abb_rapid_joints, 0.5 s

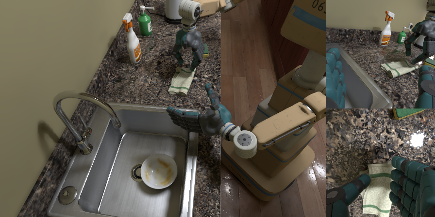R joints 5 46 111 -132 108 68, 396 -434 948, 1 -2 -100, -63 78 -3, 42, tips 0 -35 181, 43 32 184, 14 32 184, -14 32 184, -43 32 184. L joints 45 -5 33 89 -74 -1, 591 -169 991, 0 -99 -11, -97 -2 23, 156, tips 0 97 180, 43 -93 183, 14 -93 183, -14 -93 183, -43 -93 183. Torso joints 630. Camera 974 258 1650, -32 -56 -77, -81 58 -8
T_ROB_R: MoveAbsJ [4.6,46.3,111.4,-132.1,108.0,68.0], vmax, fine, tool0;
T_ROB_R: g_MoveTo 41.5;
T_ROB_R: Set_thumb [0.0,-35.1,181.0];
T_ROB_R: Set_index [42.7,32.2,183.9];
T_ROB_R: Set_middle [14.2,32.2,183.9];
T_ROB_R: Set_ring [-14.2,32.2,183.9];
T_ROB_R: Set_little [-42.7,32.2,183.9];
T_ROB_L: MoveAbsJ [45.1,-4.7,32.6,89.1,-74.2,-1.1], vmax, fine, tool0;
T_ROB_L: g_MoveTo 156.4;
T_ROB_L: Set_thumb [0.0,96.6,180.2];
T_ROB_L: Set_index [42.7,-93.4,183.4];
T_ROB_L: Set_middle [14.2,-93.4,183.4];
T_ROB_L: Set_ring [-14.2,-93.4,183.4];
T_ROB_L: Set_little [-42.7,-93.4,183.4];
Set_torso [629.6];

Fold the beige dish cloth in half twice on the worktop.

T_ROB_R: MoveAbsJ [5.5,47.3,110.0,-130.1,108.0,67.8], vmax, fine, tool0;
T_ROB_R: g_MoveTo 69.5;
T_ROB_R: Set_thumb [0.0,-49.4,180.1];
T_ROB_R: Set_index [42.7,46.2,184.0];
T_ROB_R: Set_middle [14.2,46.2,184.0];
T_ROB_R: Set_ring [-14.2,46.2,184.0];
T_ROB_R: Set_little [-42.7,46.2,184.0];
